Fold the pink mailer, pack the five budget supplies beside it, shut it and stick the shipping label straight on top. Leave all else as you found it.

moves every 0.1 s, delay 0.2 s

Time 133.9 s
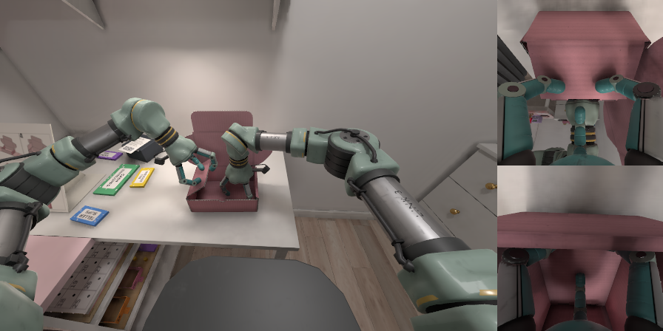C542 R491625353500600500454500411074t500455647i538523646m461523646e554555323 L463598351550586500455525586049t500533633i528484633m472484634e384564303

Lt500500501
Ri500497501 Li500499501
L499497504496492501500t500504507i509495511m492496509
Rm502503502 L495493511488477503500t500520514i516492514m485492513
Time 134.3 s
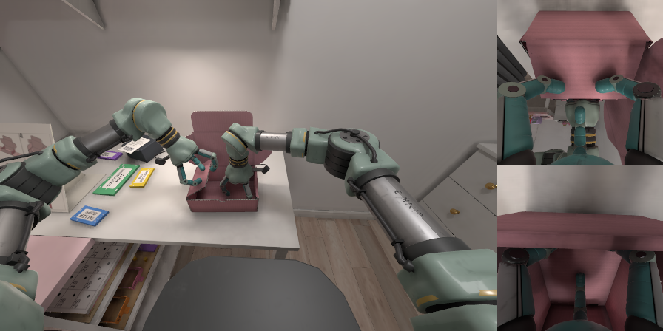C542 R491625353500600500454500411073t500455647i538522646m461523646e554555323 L464598351550587501455525586049t500533633i528483633m472484634e385564304

L491493513482467504500i517491512m486492511
Rt500501500 L489497509481465503500t500512506i514493507
Ri500497501m502503501 L488503502483468502500t500503501i509495503
L488505498485470502500t500499499i506496502
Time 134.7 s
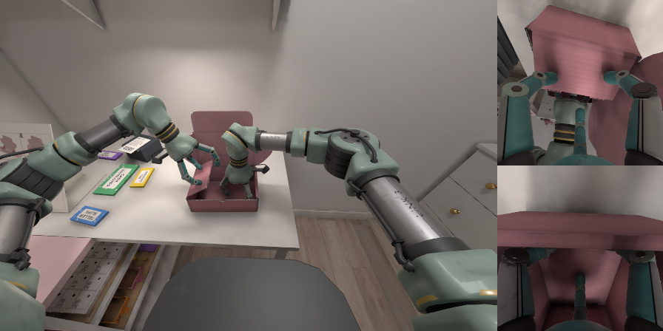C542 R491625353499600500454499411073t500456647i539522646m461523647e555556323 L461597354547589500432536564084t500551647i544475647m457475646e386562305

Rt500499500 L487506496486472501500
L487506495486472500500i501499500
Rm502503501 L487507494486472499500i499500499
L487507492486472499500i498501499
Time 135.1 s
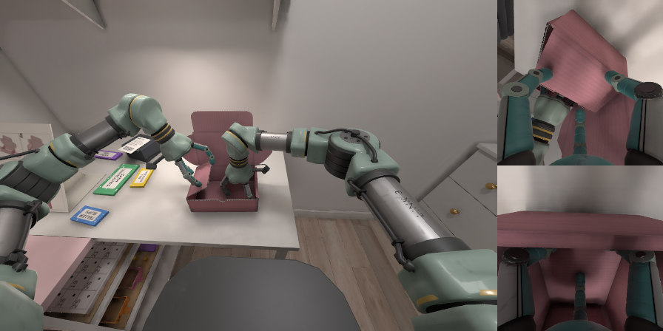C542 R491625353499600500454499411073t500456647i539522646m461523647e555556323 L456599353545589501415543531088t500550647i548472649m457475646e384564303

L488509493488477496500
L492511495492486490500i497502499
L498514495504494487500i497503499
L506515492519500490500i496503499
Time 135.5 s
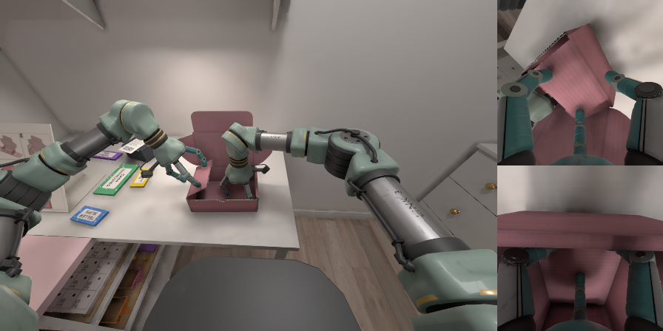C542 R491625353499600500454499411073t500455647i539522646m461522647e555556323 L452601351548588501412548502087t500550646i547472648m457475646e381566300

Ri499497501m503503500 L513513490525501496500i497503499
Rt500501500 L517510492519501500500i497504500
Ri499498501 L517507498504500507500
L515505505489498516500
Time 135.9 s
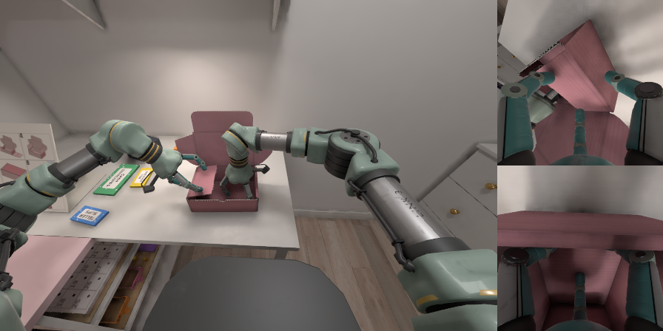C542 R491625353499600500454499411073t500455647i539522646m461522647e555556323 L454606350556581516417556509084t500550646i542474646m457475646e375574291

L513504508481497525500i501501500
L512504508482497531500i502501500
Rm503502501 L511505505487498534500
L509506502494499534500t500498500i501500501
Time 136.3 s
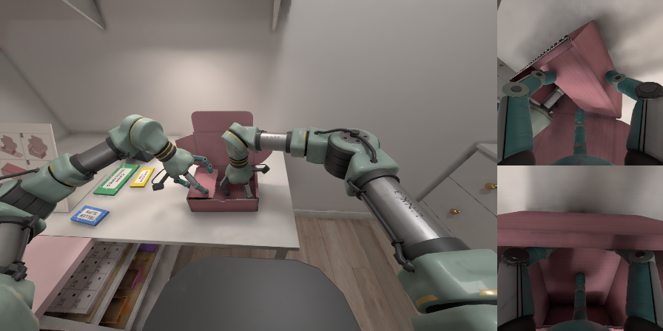C542 R491625353500600499454499411073t500456647i538522647m462523646e555556323 L458608351541591508409541502084t500551646i542476646m457475646e381571299

L507506500498500533500t500497500
L506508499500500532500i500499501
L502511500500500525500t500497500
Rm503501501 L496515500500500514500t500497500i500499500
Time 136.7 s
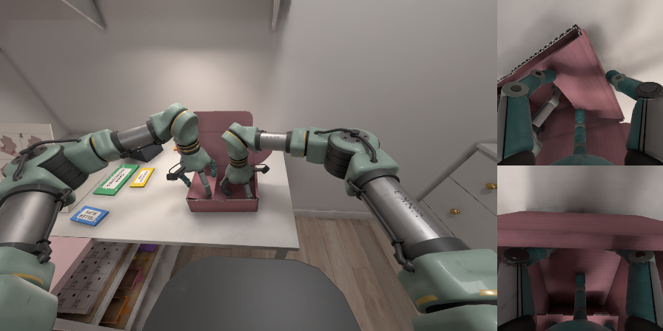C542 R491625353499600499454499411072t500456647i538522647m462523647e554556323 L460611351500600499400500499085t500551647i544476647m457475646e400558315

Ri500498501 L488518500500500502500i500499500
L481520499501500494500t500497500
Rt500499500 L481516499501500492500t500500501
L487509499t500501500
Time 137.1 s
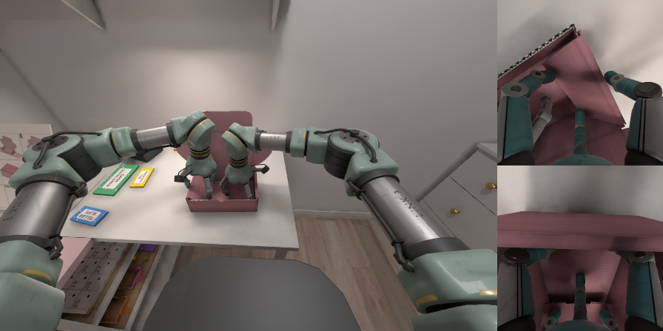C542 R491625352499600499454499411072t500456647i538522647m461523647e554556323 L457616351489599499401489498084t500549647i544475647m457475646e403556317

Ri500499501m503501500 L495503499500500497500
Lm500501500
hold
Lm500502500
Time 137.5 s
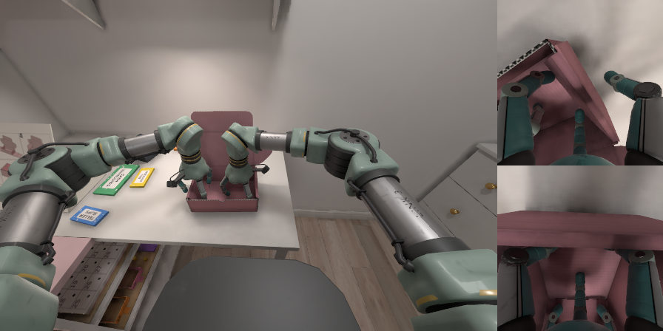C542 R491625352499600499455499411073t500456647i538522647m462523647e554556323 L453619351496600500400496498085t500550647i544474647m456474646e397561313

Lt500496500i497503500m504503500
L500501501500500499500t500495500i496503500
L499503503500500497500t500495500
Rt500501500 L499505503t500495498i496503500m504503500
Ri500500501m503500500 L499507503500500498500t500495496i496503499m504503499
